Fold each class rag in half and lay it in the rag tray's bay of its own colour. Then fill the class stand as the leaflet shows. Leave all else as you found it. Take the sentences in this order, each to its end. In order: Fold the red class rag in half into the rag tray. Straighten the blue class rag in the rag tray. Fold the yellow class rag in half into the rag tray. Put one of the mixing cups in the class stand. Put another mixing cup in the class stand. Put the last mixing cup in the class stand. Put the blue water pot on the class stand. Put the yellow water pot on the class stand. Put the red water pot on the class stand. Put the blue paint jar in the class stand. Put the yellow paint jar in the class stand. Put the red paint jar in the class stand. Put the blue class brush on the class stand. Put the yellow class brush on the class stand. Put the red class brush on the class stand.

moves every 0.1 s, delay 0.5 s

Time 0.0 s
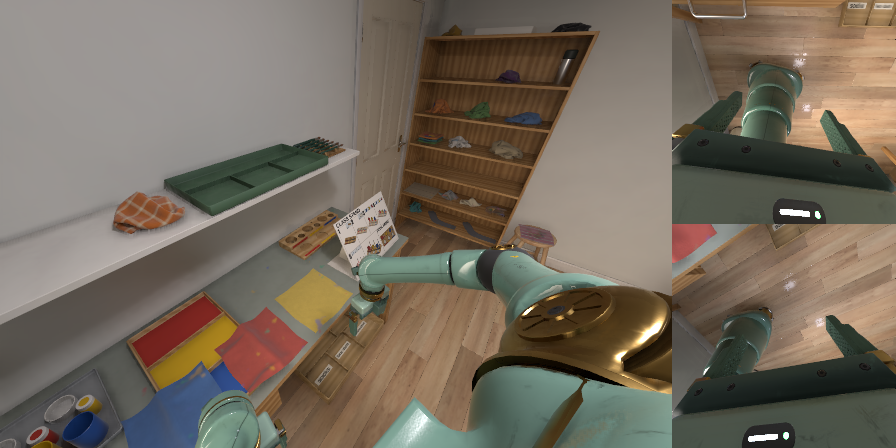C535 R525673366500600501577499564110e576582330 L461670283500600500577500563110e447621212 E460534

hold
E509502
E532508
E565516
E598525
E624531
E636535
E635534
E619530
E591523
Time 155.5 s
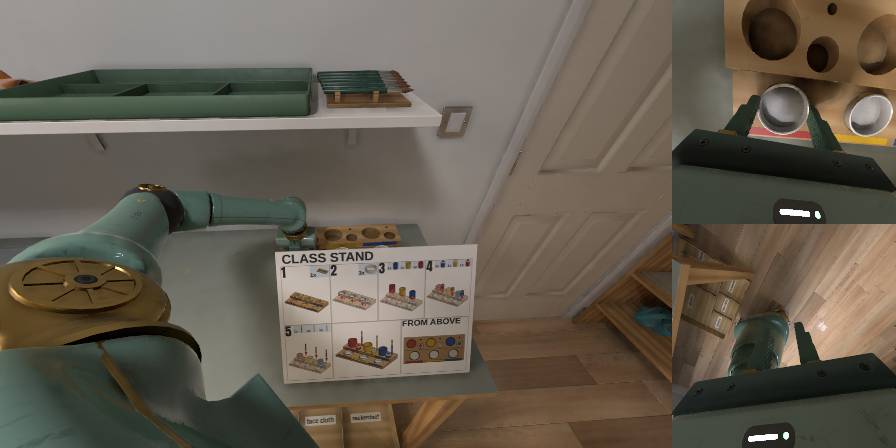C540 R602626241504600504575499434030e613578168 L472650391501597526600500497066e421565335 E541539

L499502499
L500503499
L500504500
L500504500
L500504499
L499504499
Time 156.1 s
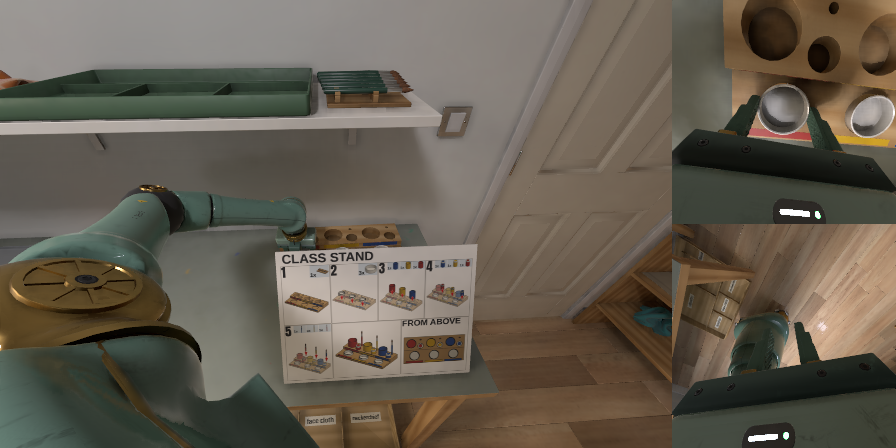C540 R602626241504600504575499434030e613578168 L472651391501597526600500497066e422566335 E541539

L499503500
L500502500
hold
hold
L500501500
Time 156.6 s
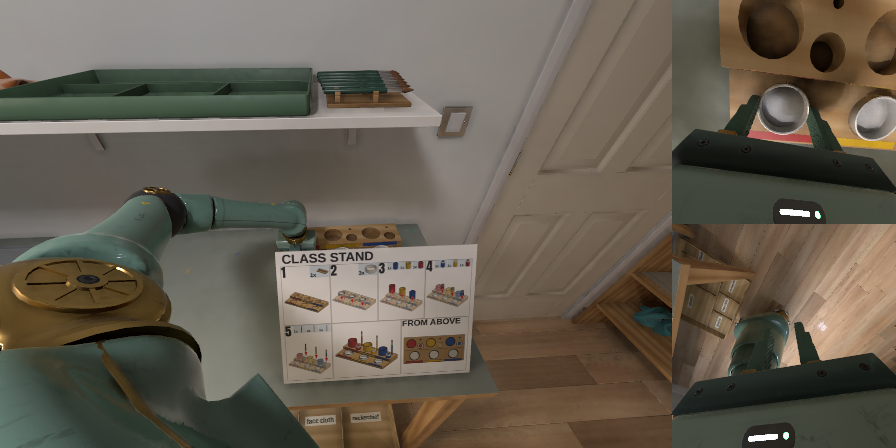C540 R602626241504600504575499434030e613578168 L472653391501597526600500497066e422567335 E541539

L500501500500500500516
L500500500
L500499500
L500498500
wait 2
L500498500
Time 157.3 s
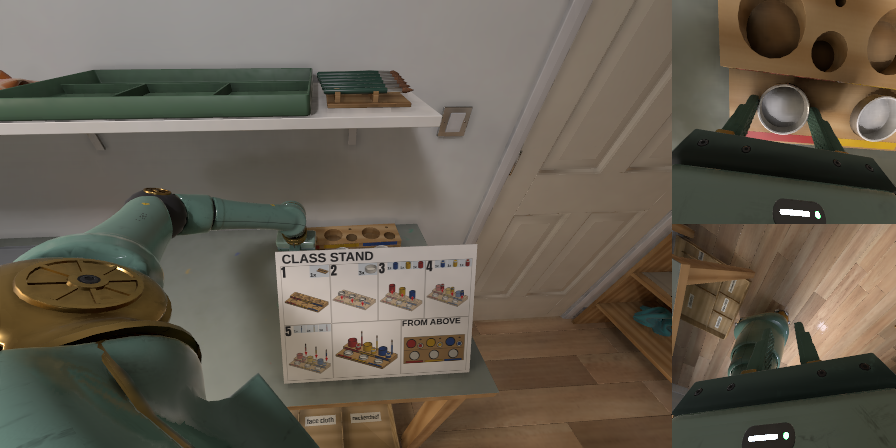C540 R602626241504600504575499434030e613578168 L471654391501597526600500497082e422567335 E541539

L500491499
L500483499
L500477500
L499476500
L499480500500501500500
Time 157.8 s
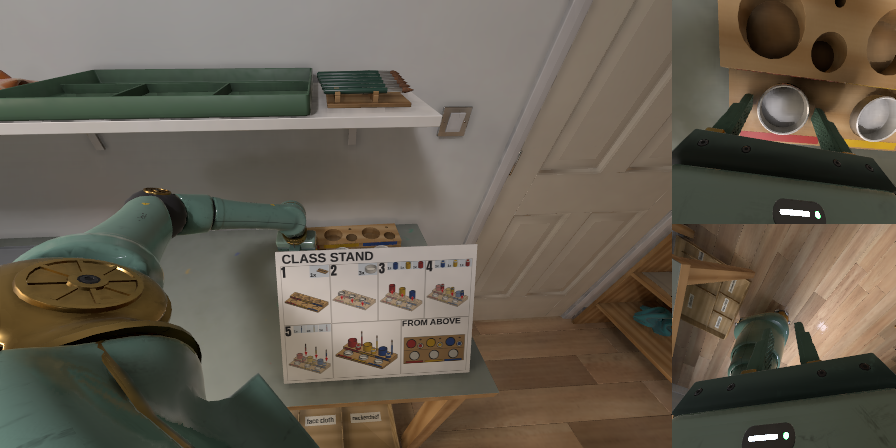C540 R602626241504600504575499434030e613578168 L472653391501597526600500497082e422567335 E541539

L500485500501503500500
L499488501501506500500
L498488503501509499500
L498489503502511499500
L497489503503513499503
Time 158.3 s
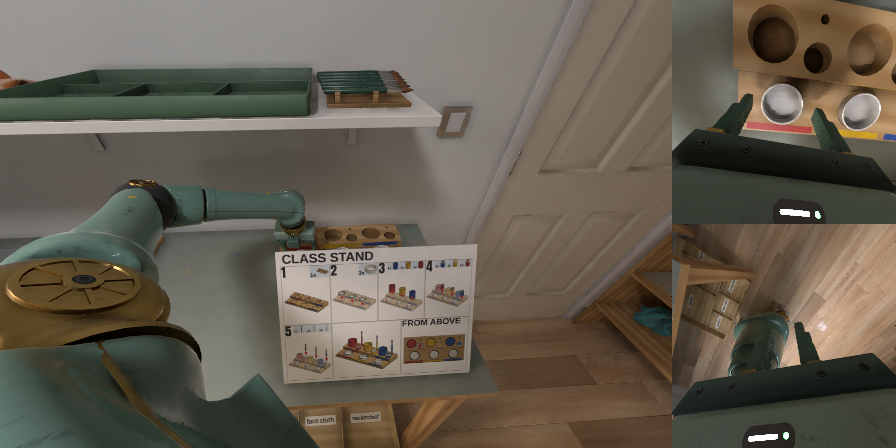C540 R602626241504600504575499434030e613578168 L471643391501597526600500497082e419563335 E541539

L496490503503515498500
L496490504503516498496
L496491504504516498500
L496492503504517498495
L496492503504517499500
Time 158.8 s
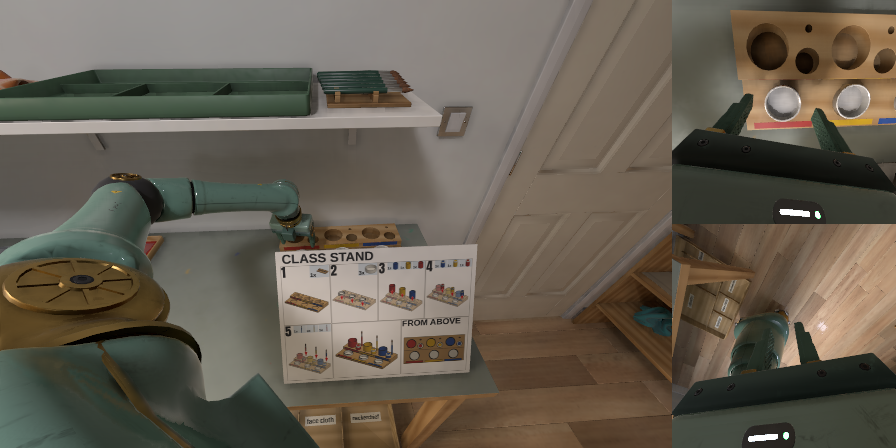C540 R602626241504600504575499434030e613578168 L471636392507595529598499479085e415559333 E541539

L497493503503516499500
L497494503503515498500
L497495503503514498500
L497495502502512499500
L498496502502509499500
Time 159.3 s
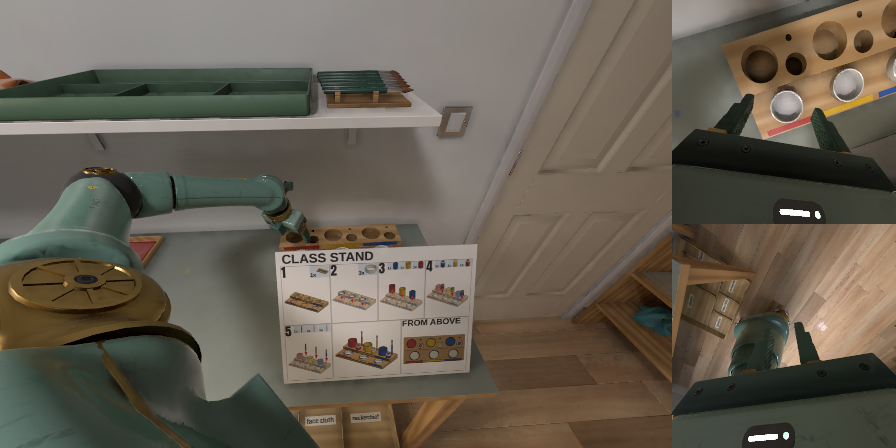C540 R602626241504600504575499434030e613578168 L469632394518593531588499452080e410555331 E541539

L499497501502507499500
L499498500501504500500
L499499500500502500500
hold
hold
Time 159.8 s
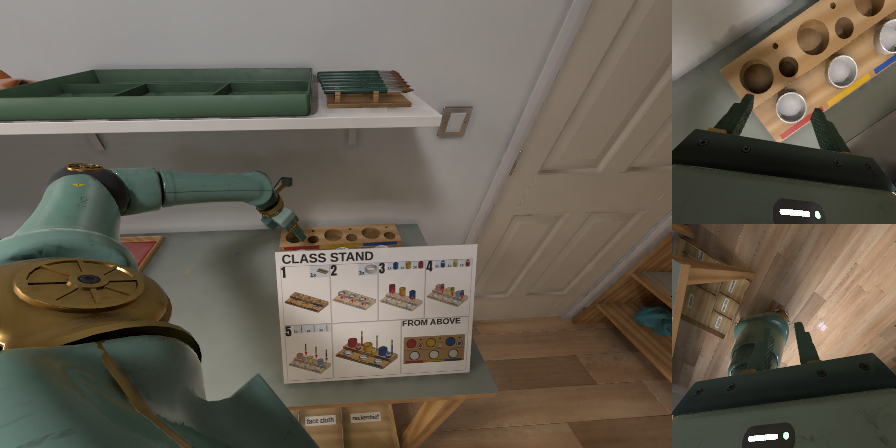C540 R602626241504600504575499434030e613578168 L467629396528591530573500431080e407553329 E541539

hold
B499501500
B497502500
B495504500
B493506500
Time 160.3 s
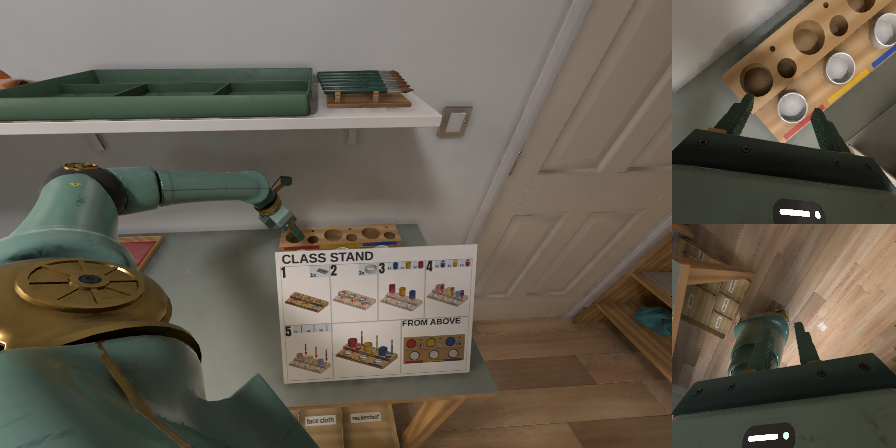C540 R602626241504600504575499434030e613578168 L467629396531591529569500427080e406553329 E541539

B491507500
B488509500
B486511500
B485512500
B483514500
B480516500
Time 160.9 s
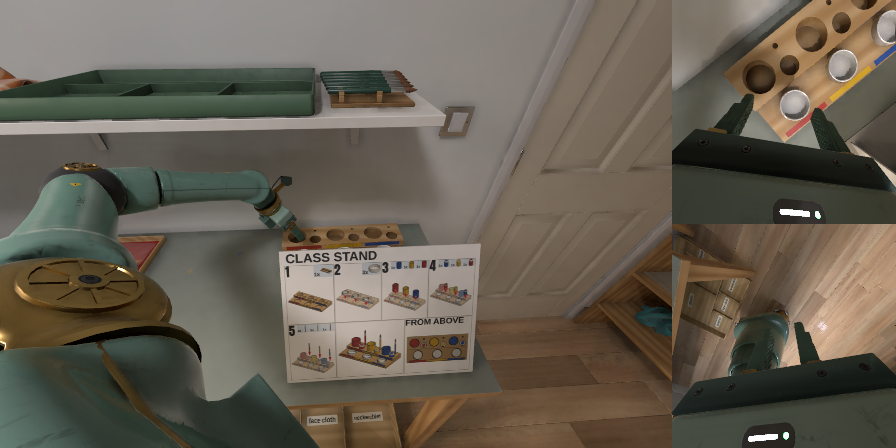C540 R602626241504600504575499434030e613578168 L467629396531591529569500427080e406553329 E541539

B478517500
B477518500
B475519500
B473521499
B472523499
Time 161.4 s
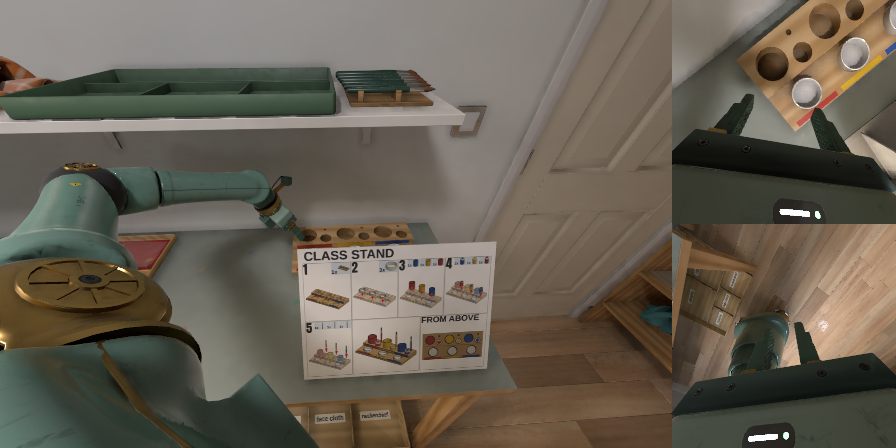C540 R602626241504600504575499434030e613578168 L467629396531591529569500427080e406553329 E541539

B470524500
B468525500
B467526500
B466527500
B465528500
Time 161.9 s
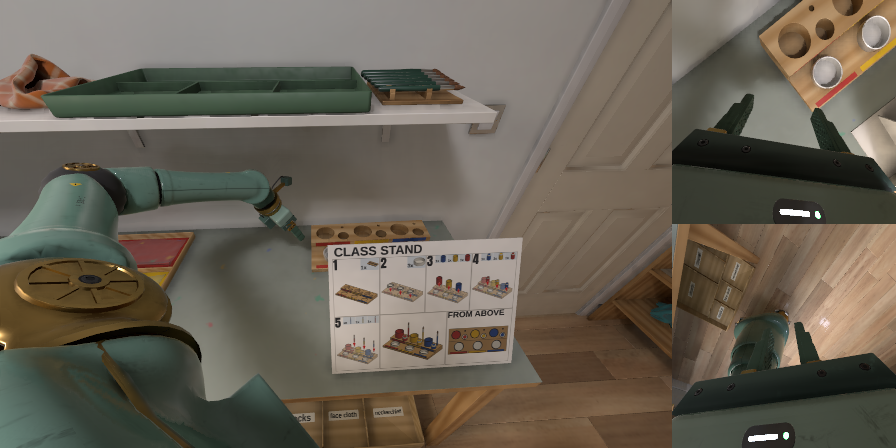C540 R602626241504600504575499434030e613578168 L467629396531591529569500427080e406553329 E541539

B463529500
B462529500
B461530500
B460531499
B460532499
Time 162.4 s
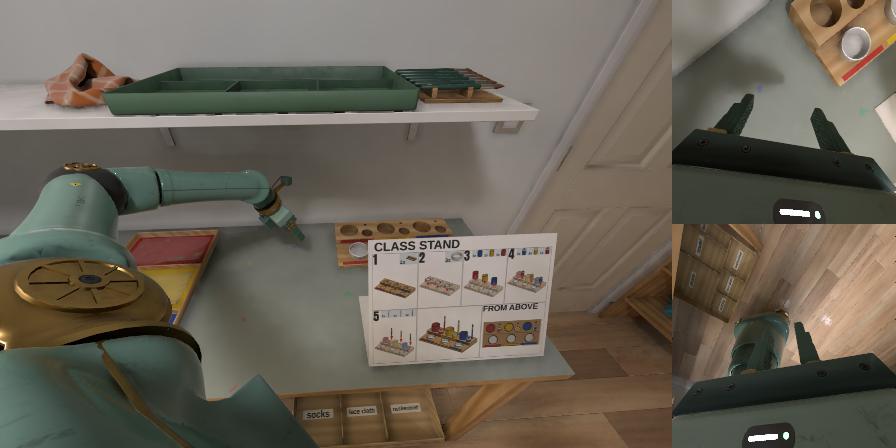C540 R602626241504600504575499434030e613578168 L467629396531591529569500427080e406553329 E541539

B459533500
B458533500
B458533500
B458533500
B457534500
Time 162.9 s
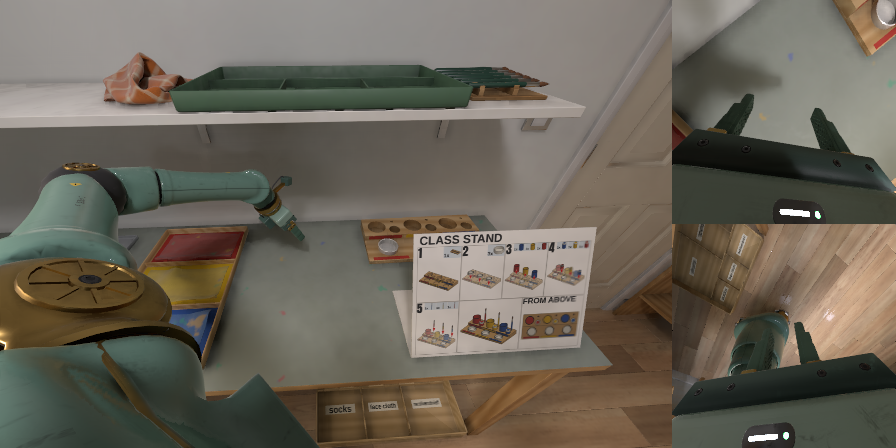C540 R602626241504600504575499434030e613578168 L467629396531591529569500427080e406553329 E541539

B457534500
B457534500
B457534499
B458533499
B458533500
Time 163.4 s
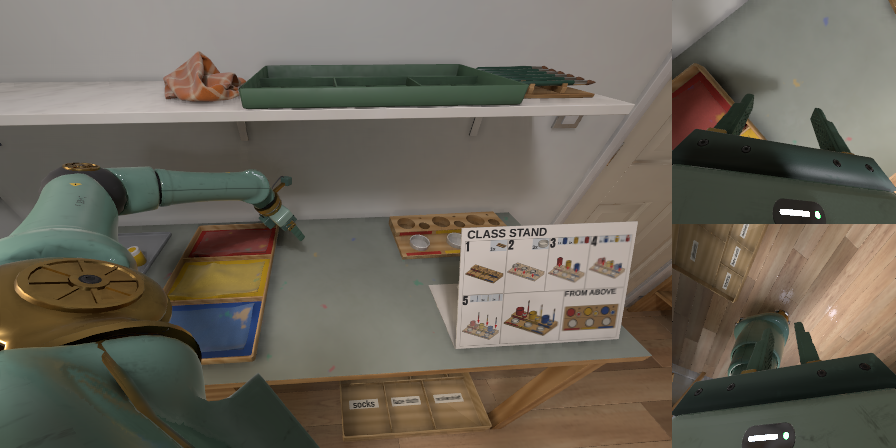C540 R602626241504600504575499434030e613578168 L467629396531591529569500427080e406553329 E541539

B458533500
B458533500
B459533500
B460532500
B461531500
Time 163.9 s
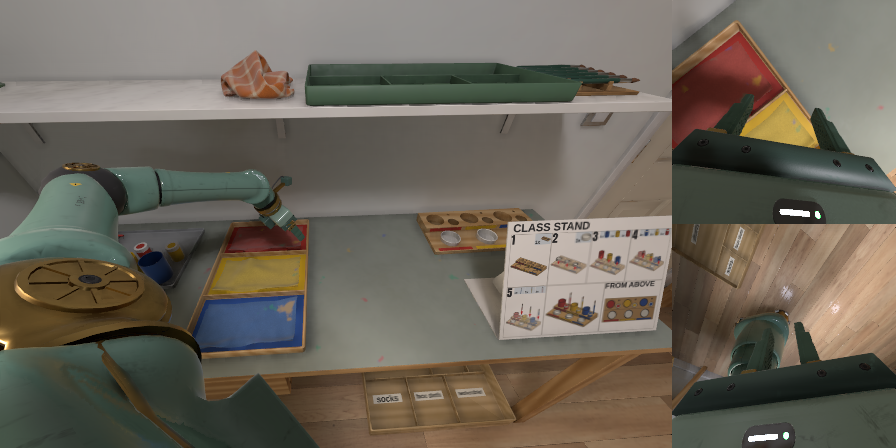C540 R602626241504600504575499434030e614578168 L467629396531591529569500427080e407553329 E541539

B461530499
B462529499
B464529500
B465528500
B466527500
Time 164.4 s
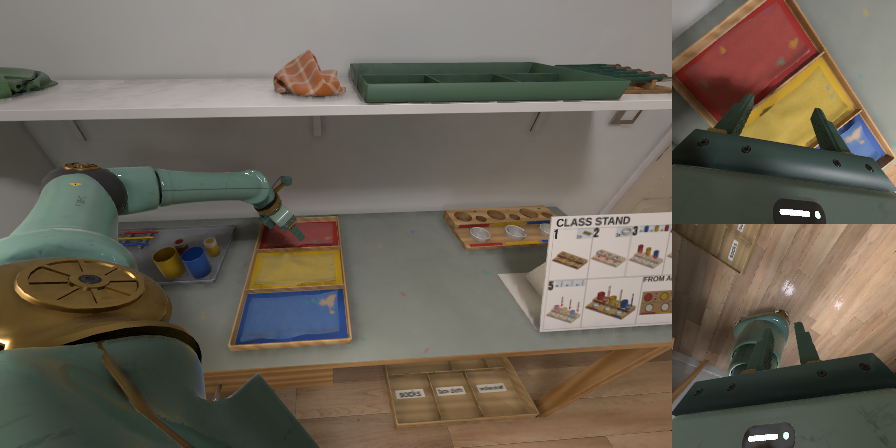C540 R602626241504600504575499434030e611578168 L467629396531591529569500427080e404553328 E541539

B467525500
B469524500
B471523500
B472522500
B473521500
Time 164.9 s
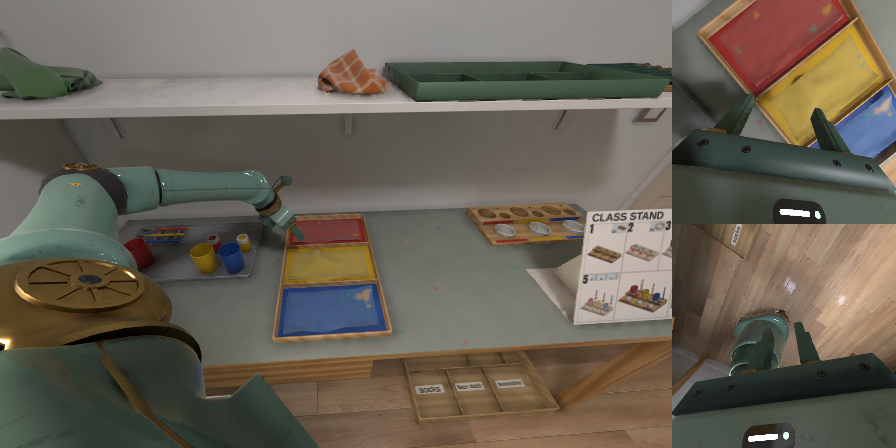C540 R602626241504600504575499434030e611578168 L467629396531591529569500427080e404553328 E541539

B475520500
B478518500
B480516499
B481515499
B483514500
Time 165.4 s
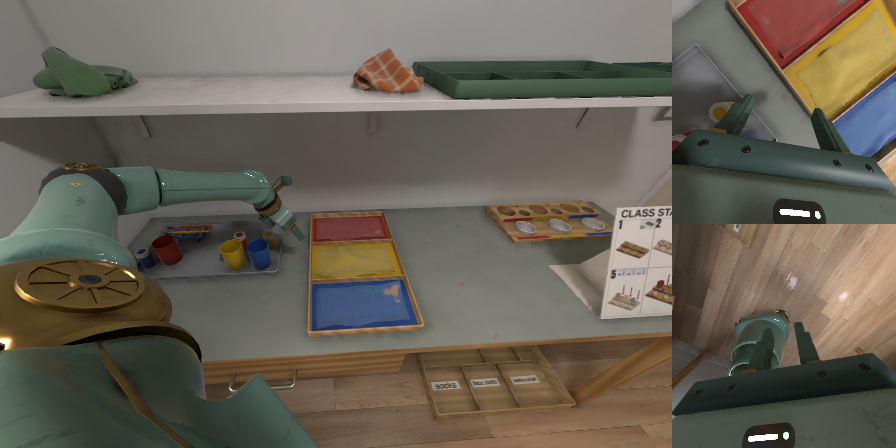C540 R602626241504600504575499434030e613578168 L467629396531591529569500427080e406553329 E541539

B485512500
B487510500
B489508500
B491507500
B493505500
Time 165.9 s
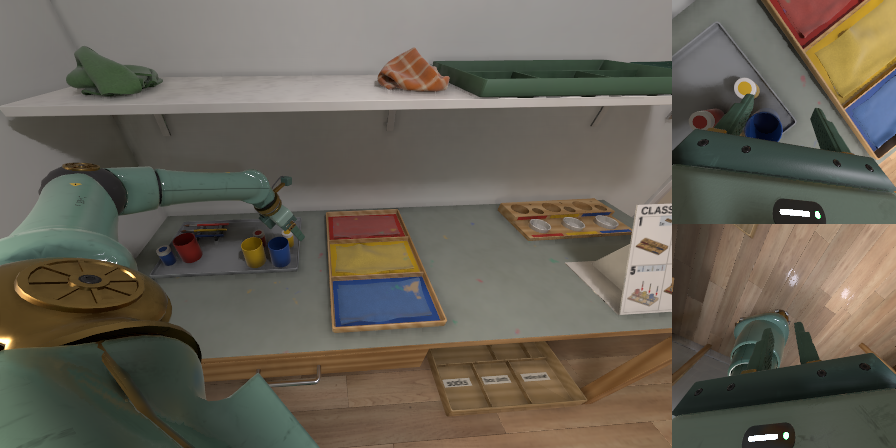C540 R602626241504600504575499434030e613578168 L467629396531591529569500427080e406553329 E541539

B495504500
hold
hold
hold
hold
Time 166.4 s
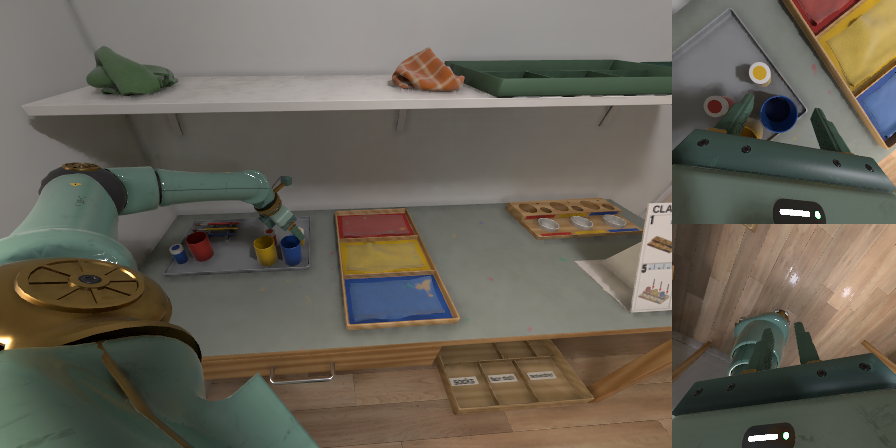C539 R602626241504600504575499434030e613578168 L467629396531591529569500427080e406553329 E541539

hold
L500509497
L501519496
L500522497
L499520499
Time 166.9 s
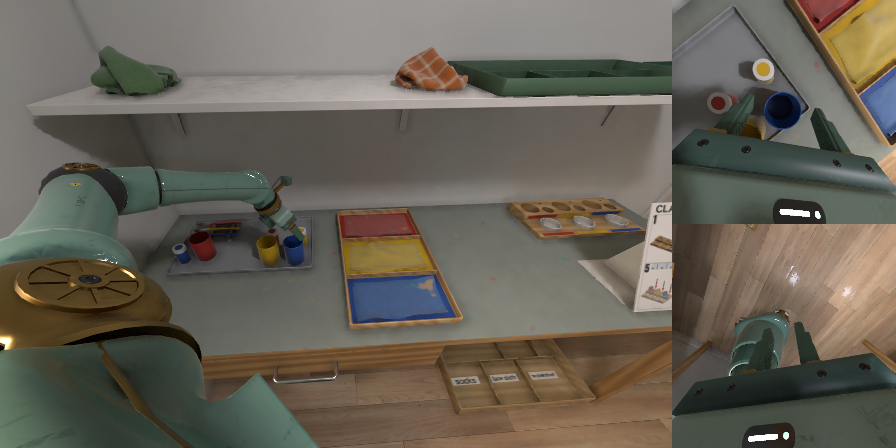C540 R602626241504600504575499434030e613578168 L467629396531591529569500427080e406553329 E541539

L500519499
L500517499
L500513500
L500509500
hold
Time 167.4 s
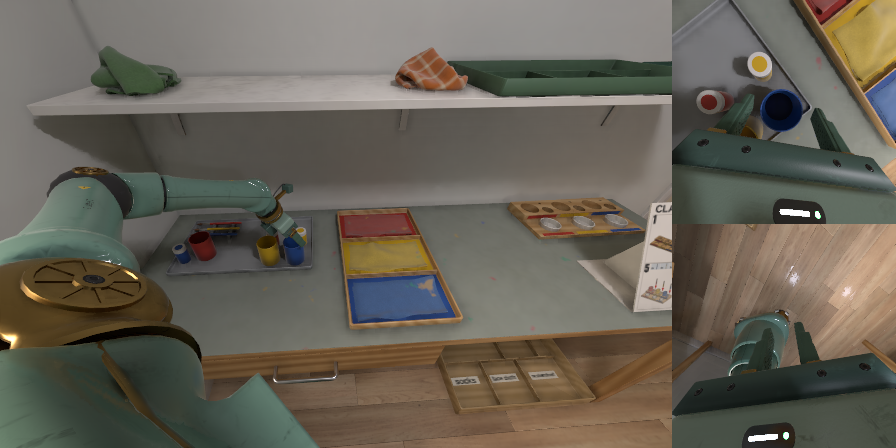C540 R602626241504600504575499434030e613578168 L467635395531591529569500427080e408555329 E541539

hold
hold
L500499500500499500494
hold
L500500500500500500494
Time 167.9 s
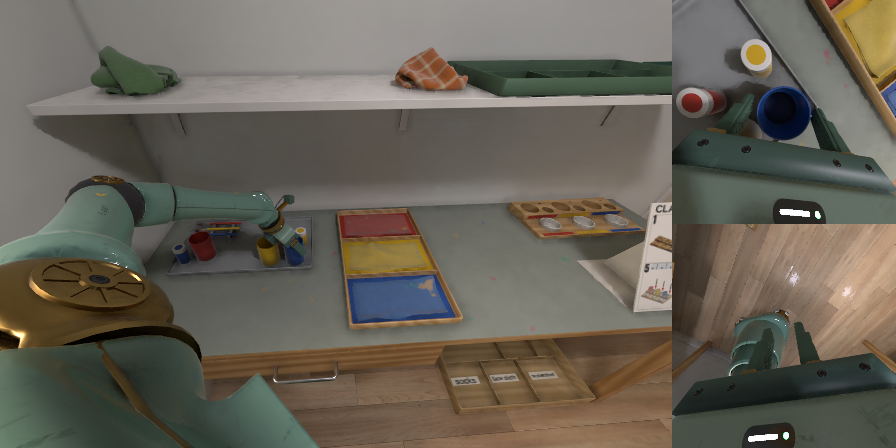C540 R602626241504600504575499434030e613578168 L467644395531591529568500427080e410559330 E541539

hold
L499500499500500500494
hold
L500499500500500500494
L500499500
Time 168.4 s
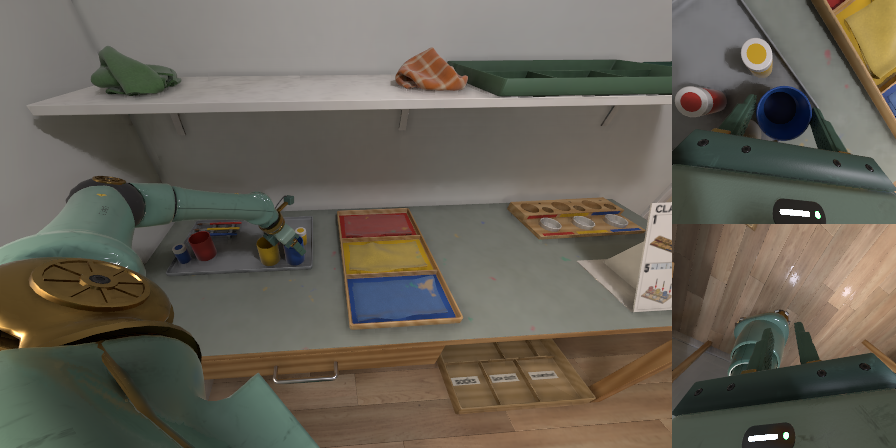C540 R602626241504600504575499434030e613578168 L467644395530591529569500428074e410559330 E541539

hold
hold
hold
hold
hold
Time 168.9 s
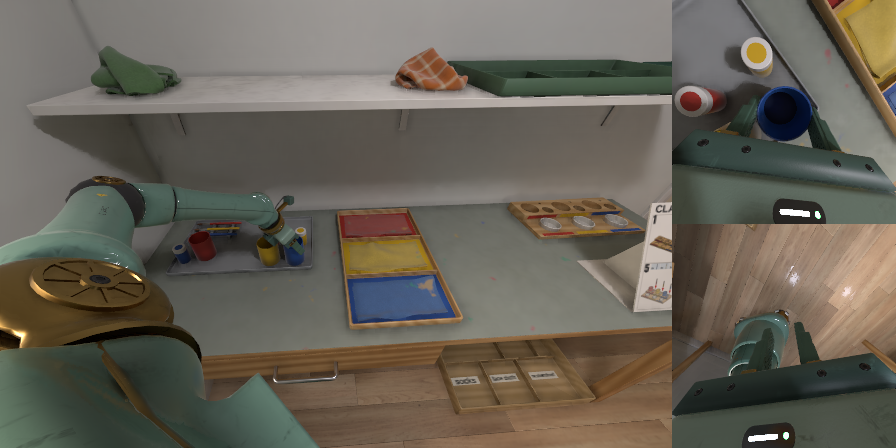C540 R602626241504600504575499434030e613578168 L467644395531591529569500428063e410559330 E541539

hold
L500490500
L500480500
L500469499
L500464499
L500467500
L500474500
L500484503500498500500
L501492507500495500500
L501497512500490500500
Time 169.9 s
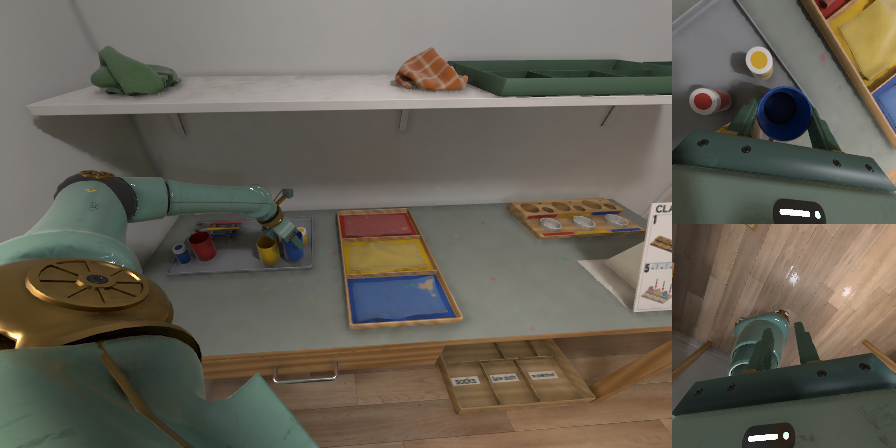C540 R602626241504600504575499434030e613578168 L467634395530591529569500428063e407554329 E541539

L500497517500486500500
L500497521500484500500
L500497523501482500500
L500497524501481500500
L500497524500481500500
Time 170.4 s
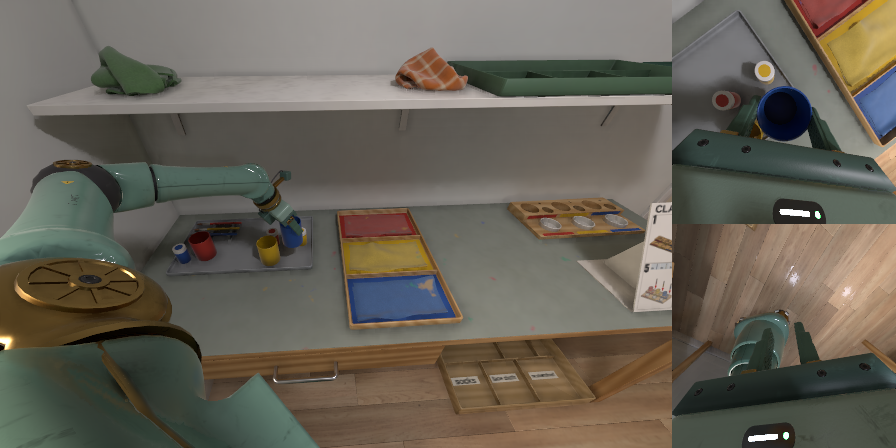C540 R602626241504600504575499434030e613578168 L467624397529591530572500430063e406552328 E541539

L500498521500482501500
L500498518501485501500
L500498514501489500500
L500499508500493500500
L500499504500496500500
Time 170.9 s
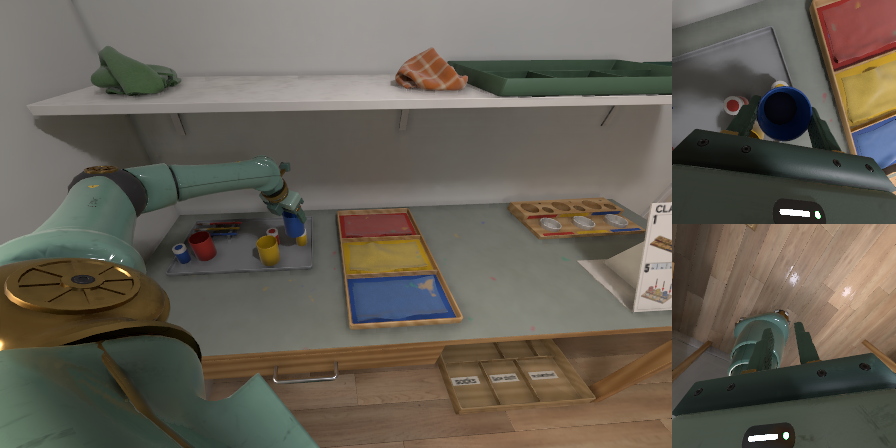C540 R602626241504600504575499434030e613578168 L467623408519591538590500455063e412556333 E541539

hold
hold
hold
hold
B501499500
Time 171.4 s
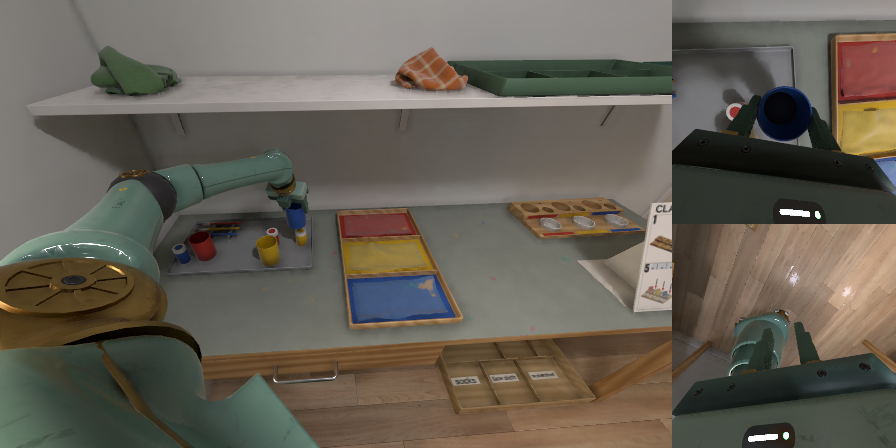C540 R602626241504600504575499434030e613578168 L467622417509591541598500479063e421560336 E541539

B502498500
B503498500
B504497500
B505496500
B506495500
B507494500
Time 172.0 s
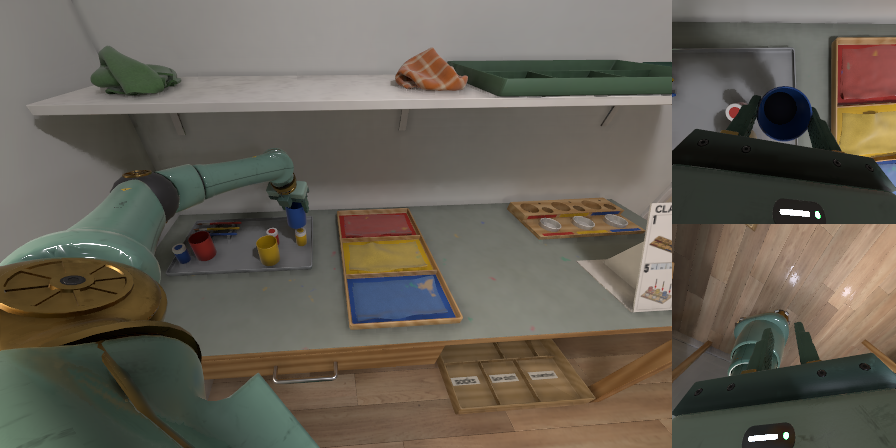C540 R602626241504600504575499434030e613578168 L467622417508591541598500480063e421560337 E541539

B508493500
B509492500
B510492500
B511491500
B512490500
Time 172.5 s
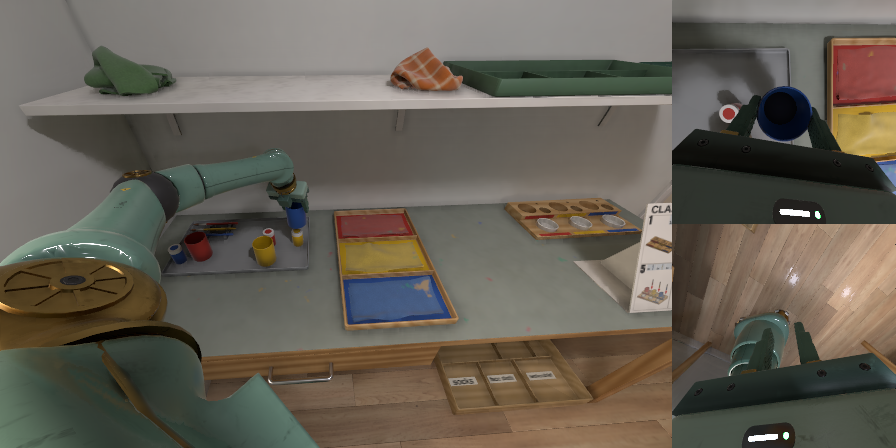C540 R602626241504600504575499434030e613578168 L467622417508591541598500480063e421560337 E541539

B513489500
B514488500
B515488500
B516487500
B516486500
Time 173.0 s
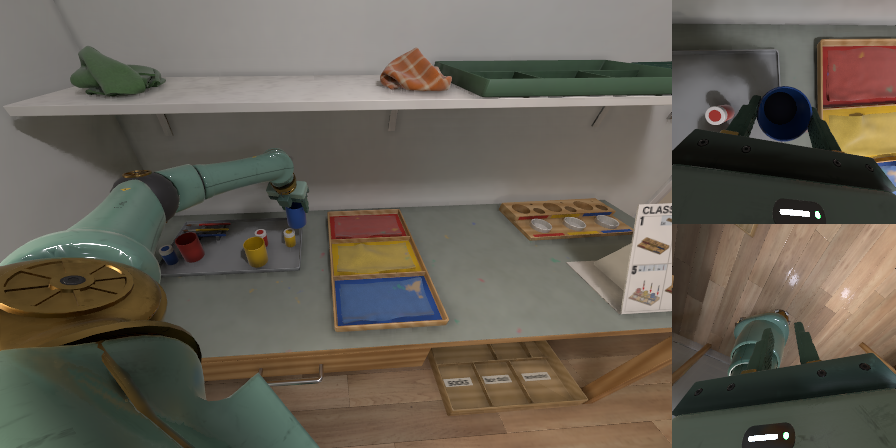C540 R602626241504600504575499434030e613578168 L467622417508591541598500480063e420560336 E541539

B517485500
B518485500
B519484500
B520483499
B521483500
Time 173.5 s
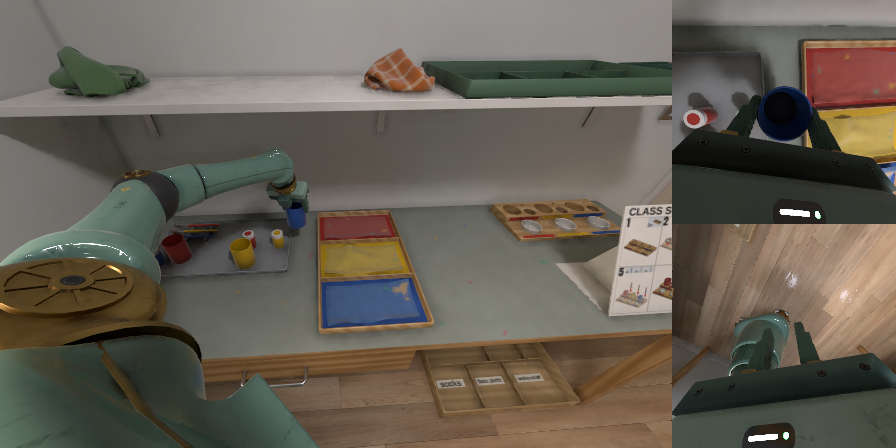C540 R602626241504600504575499434030e612578168 L467623417508591541598500480063e420560336 E541539

B522482500
B523481500
B523481500
B524480500
B525479500
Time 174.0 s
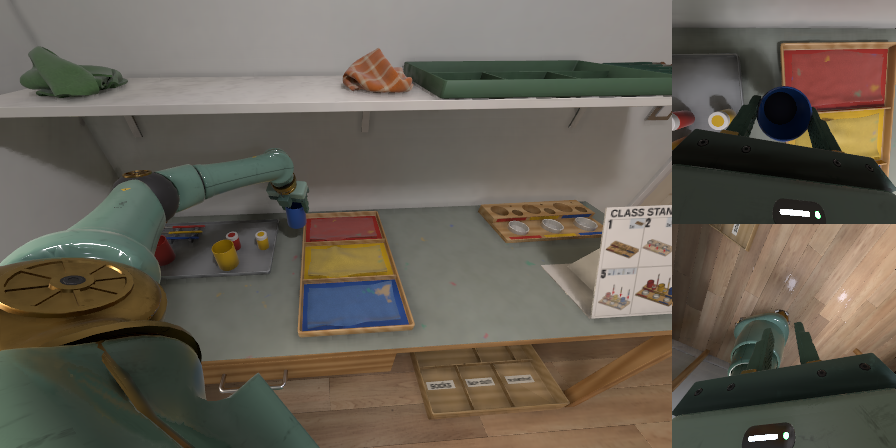C540 R602626241504600504575499434030e612578168 L467622417508591541598500480063e420560336 E541539

B525479500
B525478500
B526478500
B527478499
B528477499
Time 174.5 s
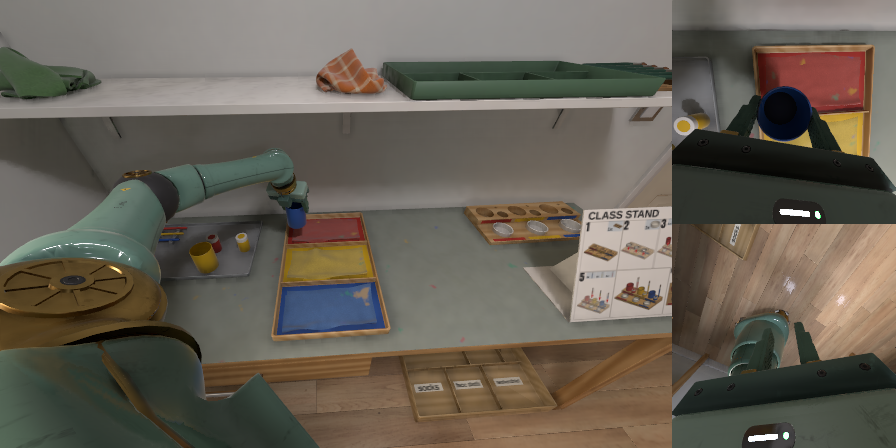C540 R602626241504600504575499434030e612578168 L467622417508591541598500480063e420560336 E541539

B529476500
B529476500
B529475500
B530475500
B530475500
